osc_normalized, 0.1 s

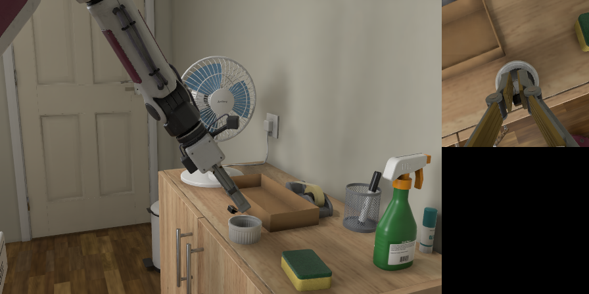R 121 -581 86, -10 -56 -82, -98 18 0, 9. Camera -660 -223 409, 91 -36 -22, -36 -93 1

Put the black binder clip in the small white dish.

[-0.002, -0.022, -0.044, 0.000, 0.000, 0.000, 1.00]
